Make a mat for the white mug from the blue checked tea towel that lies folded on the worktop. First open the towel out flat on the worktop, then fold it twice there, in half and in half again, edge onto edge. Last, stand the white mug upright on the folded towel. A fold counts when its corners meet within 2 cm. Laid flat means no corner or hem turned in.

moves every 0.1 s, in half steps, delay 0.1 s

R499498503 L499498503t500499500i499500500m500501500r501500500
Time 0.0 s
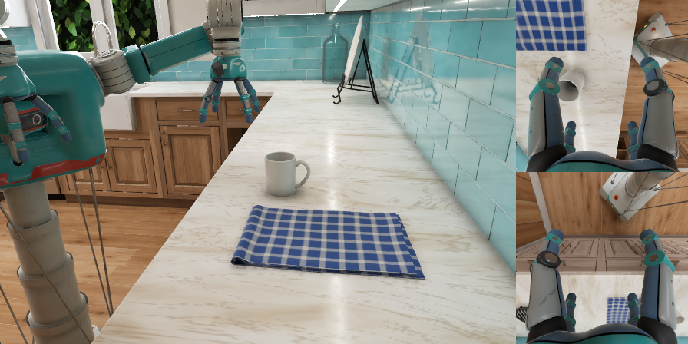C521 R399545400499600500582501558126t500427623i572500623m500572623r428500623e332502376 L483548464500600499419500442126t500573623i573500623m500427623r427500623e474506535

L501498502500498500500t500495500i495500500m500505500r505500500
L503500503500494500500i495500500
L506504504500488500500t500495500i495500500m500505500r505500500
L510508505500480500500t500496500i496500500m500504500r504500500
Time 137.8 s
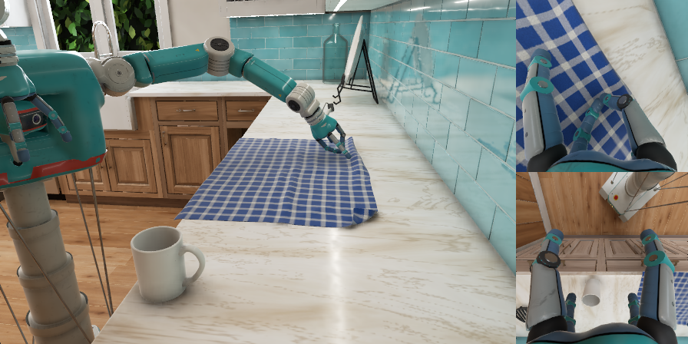C521 R399546400499600500582501558126t500427623i572500623m500572623r428500623e332502376 L564596538562579507578438509000t500505623i585500617m500495623r414500616e469523557

L541510507r499500500
L542500507i502500499m500505498
L542498507t500489493i503500497m500516490
L544498506t500481487i502500498m500527479r502500501
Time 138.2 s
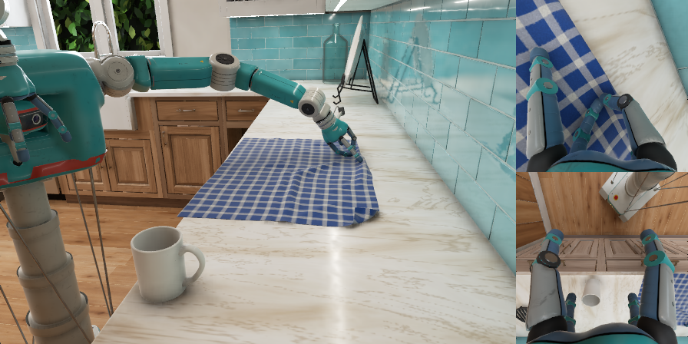C521 R399545400499600500582500558126t500427623i572500623m500572623r428500623e332502376 L574599539562578507578438509000t500505622i588500615m500495623r414500616e472534551

L540496505t500478484i499500500m500531474r504500503
L522480497i499500501r506500503
L503460490r506500503
L490448491t500479484i501500500r504500502
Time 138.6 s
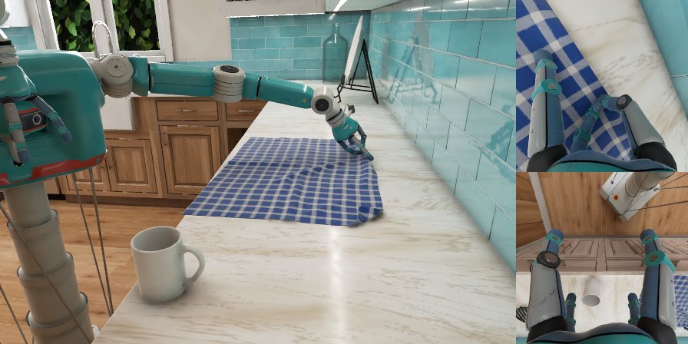C521 R399546400499600500582501558126t500427623i572500623m500572623r428500623e332502376 L580596538562578507578438509000t500503622i585500618m500496623r418500619e476542538

L486450490m500531473r505500502
L489470493r504500502
Li498500501
hold
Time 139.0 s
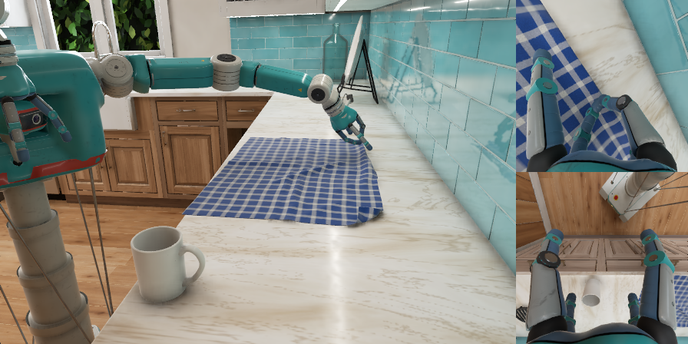C521 R399545400499600500582501558126t500427623i572500623m500572623r428500623e332502376 L578588537562578507577437509000t500502622i585500617m500495623r423500621e475534545

Li497500502
L497496499t500484489i494500503m500525481r505500502
L491492480500504506500t500491494i494500503m500516489r506500502
L483488457501508515500t500498498i494500503m500506496r506500502
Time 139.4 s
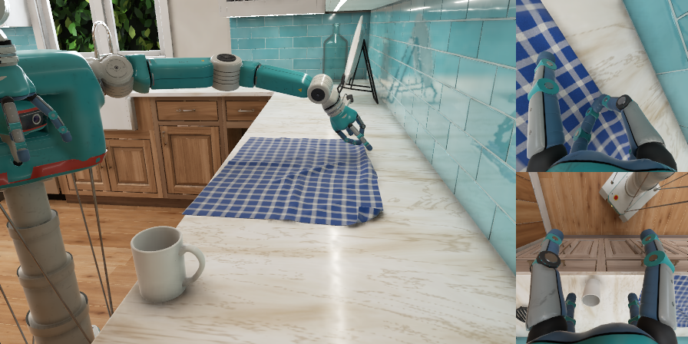C521 R399546400499600500582501558126t500427623i572500623m500572623r428500623e332502376 L578588536562578507578438509000t500503622i580500620m500495623r426500622e475534545

L474486429501514521500t500500499i498500501m500503498r498500499
L467484410502518525500i502500499m500503498r492500497
L465484404502518525500i505500497m500503498r489500495
L463484403501518521500i507500496r490500495
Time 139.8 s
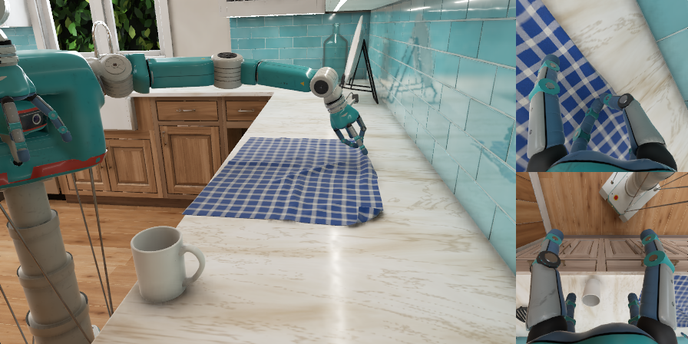C521 R399546400499600500582501558126t500427623i572500623m500572623r428500623e332502376 L572586519549587502587451499000t500505622i578500621m500495623r424500622e476532540

L462488401499520517500i506500496r492500496
L463490403498520513500i505500497
L463494403497520510500r497500498
L463498403496520508500
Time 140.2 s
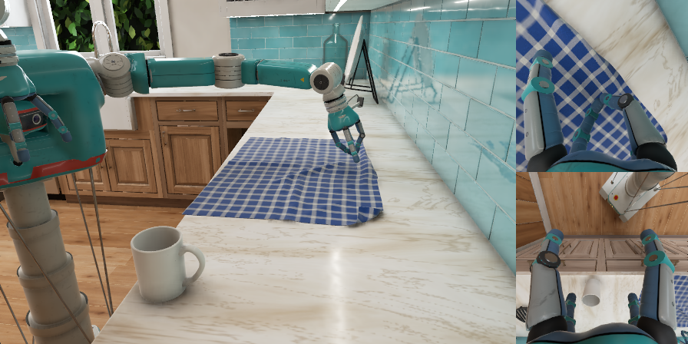C521 R399546400499600500582501558126t500427623i572500623m500572623r428500623e332502376 L563584497538593495591462485000t500505622i585500617m500495623r415500617e478532532

L463500403497520503500r499500499
L463502403497520497500
L461504404496518493500
L461506404497518491500
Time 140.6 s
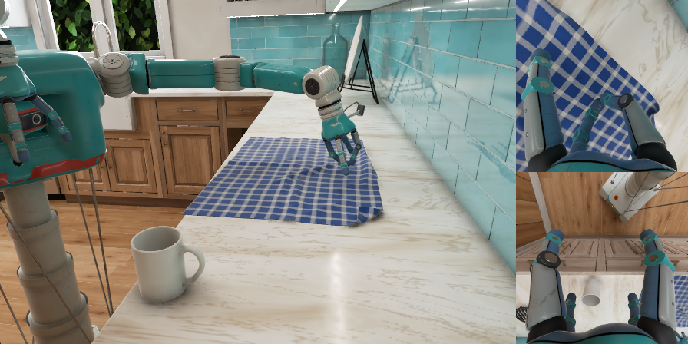C521 R399546400499600500582501558126t500427623i572500623m500572623r428500623e332502376 L555585474536593488588462472000t500505622i586500617m500495623r414500616e479533527

L463508405497520491500
L464508407496518489500
L471506427497514491500
L479502450498510494500
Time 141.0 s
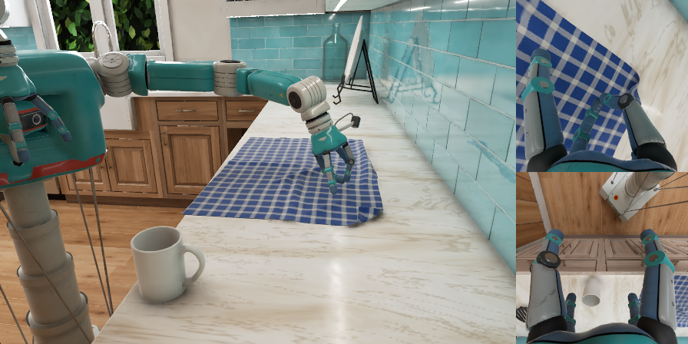C521 R399546400499600500582501558126t500427623i572500623m500572623r428500623e332502376 L547587453541589480580455462000t500505622i586500617m500495623r414500616e479535521

L487500475499506496500
hold
hold
hold
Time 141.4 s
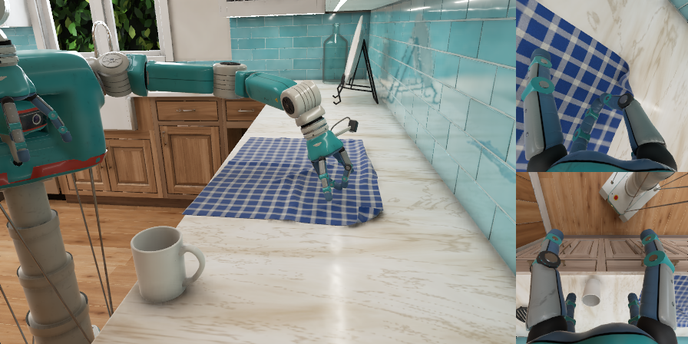C521 R399546400499600500582501558126t500427623i572500623m500572623r428500623e332502376 L545588448542588478578453459000t500505622i586500617m500495623r414500616e479537518

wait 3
L499496503
hold
hold
L504500499498500494500e501496502
L509504495494500487500t500505500i503500498m500497500r497500498
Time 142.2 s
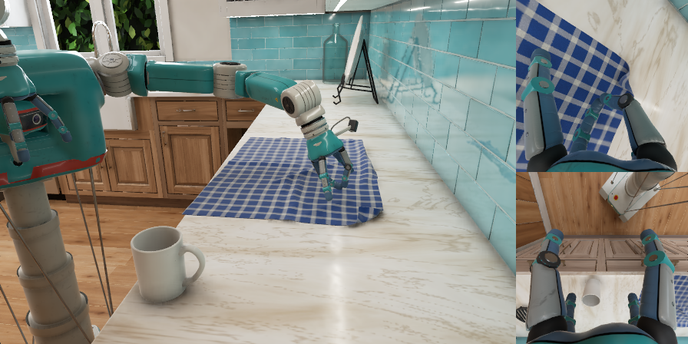C521 R399546400499600500582501558126t500427623i572500623m500572623r428500623e332502376 L545587449542588478578453459000t500505622i586500617m500495623r414500616e479537518

L515508488488500479500t500518502i507500495m500483502r493500495
L518512485485502474500t500528501i510500493m500474501r492500494
L518514485484502472500t500521500m500475501r493500495
L518512485485502474500t500513499r495500496
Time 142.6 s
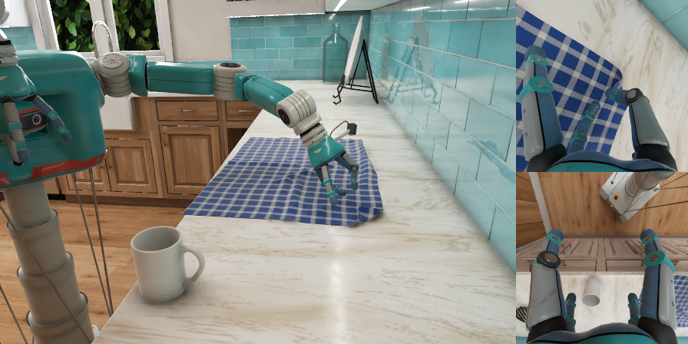C521 R399546400499600500582501558126t500427623i572500623m500572623r428500623e332502376 L549590446554579472570439463025t500521624i592500612m500483624r409500613e479538520

L513508487488502479500i502500498m500492500
L508504493493500486500t500502500m500498500
L503500497496500493500r499500499
Lt500499500
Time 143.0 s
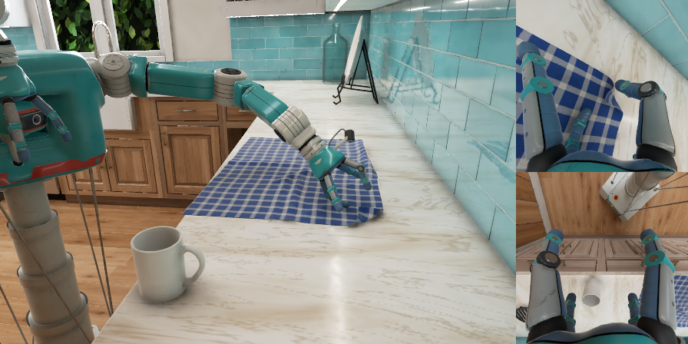C521 R399546400499600500582501558126t500427623i572500623m500572623r428500623e332502376 L552592443566567465559426468053t500533623i594500610m500467624r404500609e479542521

hold
Lt500498500m500501499
L500498500t500499500
L504500494
L510502486499500498500
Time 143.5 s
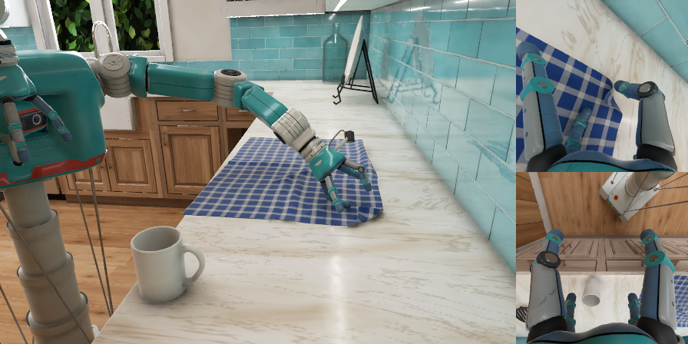C521 R399546400499600500582501558126t500427623i572500623m500572623r428500623e332502376 L553592442566566464558425469050t500532623i594500610m500468623r404500608e479542521

L514500480
L516498478499500498500
L516496478499502496500
L514496478
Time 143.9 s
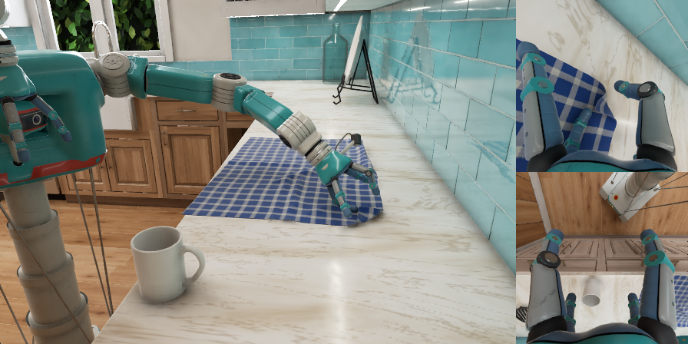C521 R399546400499600500582501558126t500427623i572500623m500572623r428500623e332502376 L556593437567565464557424469050t500532623i594500610m500468623r404500608e478544515

L514496478
L516496478499500498500
L514496478499500496500
L514496478
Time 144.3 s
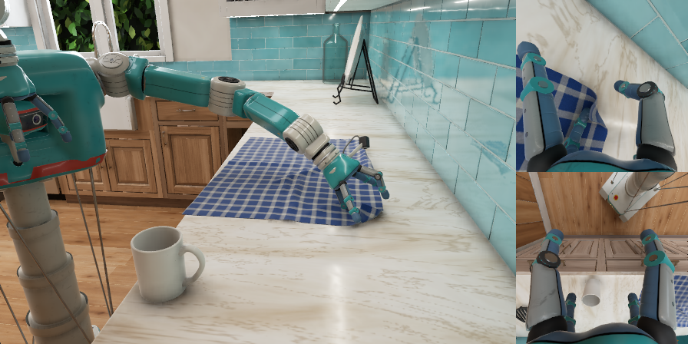C521 R399546400499600500582501558126t500427623i572500623m500572623r428500623e332502376 L560593432568564463556423469050t500532623i594500610m500468623r404500608e477546508

L516496480497502499500
L516496478497502497500
L514496478
L513496481
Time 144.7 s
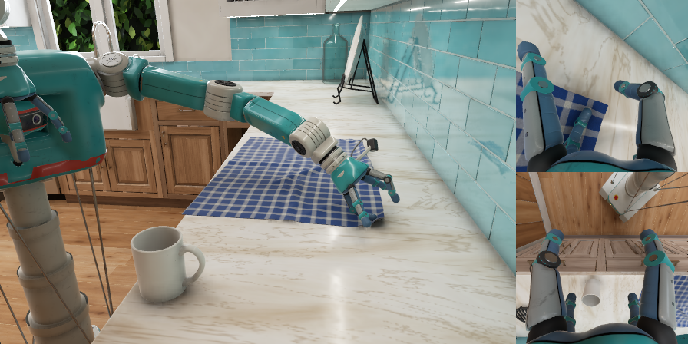C521 R399546400499600500582501558126t500427623i572500623m500572623r428500623e332502376 L563593427568562461554421470050t500532623i594500610m500468623r404500608e476547499

L508496491
L501496497
hold
hold
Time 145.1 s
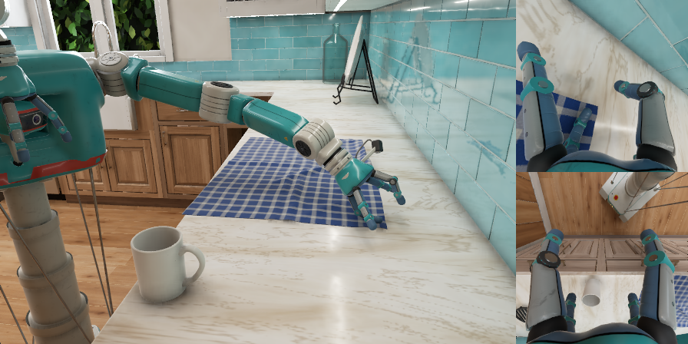C521 R399546400499600500582501558126t500427623i572500623m500572623r428500623e332502376 L565592425568562461554421470050t500532623i594500610m500468623r404500608e474547492

L491472510503500501500t500497500m500503500
L481448524504500507500t500489500m500511500
L472444554508498516500t500489500m500511500
L466454579510498524500t500497499m500505499
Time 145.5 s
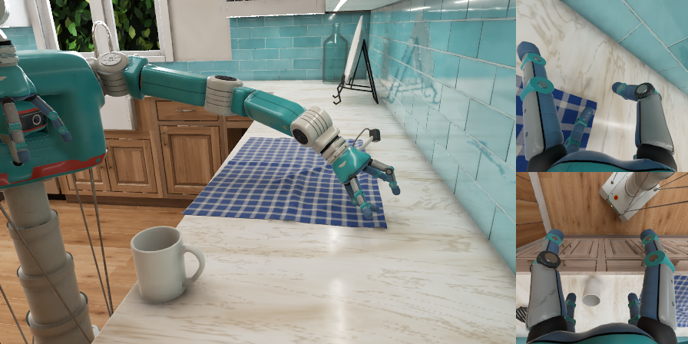C521 R399546400499600500582501558126t500427623i572500623m500572623r428500623e332502376 L562586429566565463557424468039t500526623i594500610m500474623r404500608e476544498

L462468593512496530500t500490496i499500500m500516494r503500503
L462480600513496532500t500498499i502500498m500503499r500500501
L465486601513496532500t500490497i501500499m500513495r503500503
L465486601514494533500t500502502i504500497m500496503r499500499
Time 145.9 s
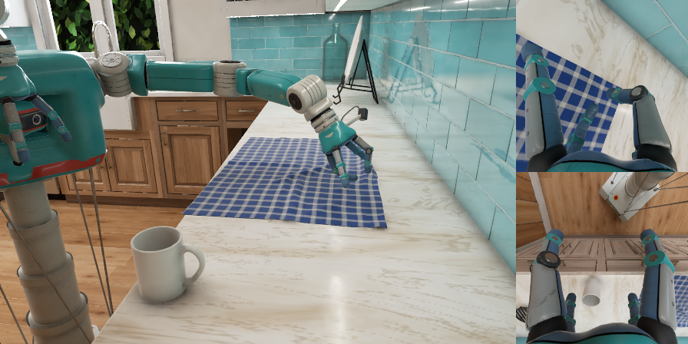C521 R399546400499600500582501558126t500427623i572500623m500572623r428500623e332502376 L554580449552581472572441464021t500518621i593500612m500484620r405500609e480535518

L463486601514494533500t500499500i503500498m500503499r499500499
L463488601513494532500t500493497i499500500m500512495r501500501
L465488603512494530500t500502502i502500498m500495502r498500498
L467488602514494529500m500492504
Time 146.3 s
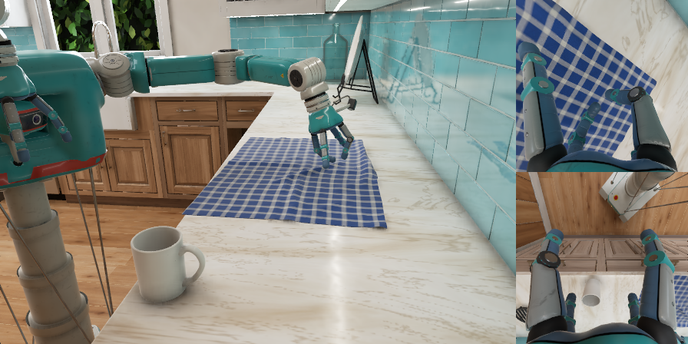C521 R399546400499600500582501558126t500427623i572500623m500572623r428500623e332502376 L546578472532593482585463463009t500513620i593500612m500491618r406500611e478529532

L467490602513494527500t500507503i503500497
L469494601510494524500i503500497m500495502
L470496603509494520500i503500497r497500497
L470496603508492518500i502500498
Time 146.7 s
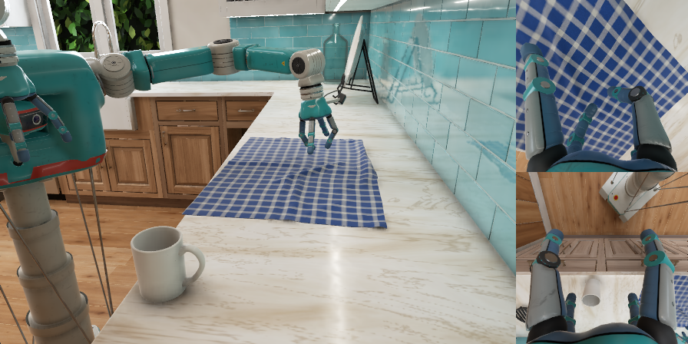C521 R399546400499600500582501558126t500427623i572500623m500572623r428500623e332502376 L538577494515599492592484464026t500520623i593500612m500481623r406500610e475523543

L472500603507492514500
L474502604506494513500
L474504604506494511500i502500498
L475506606505494509500i502500498
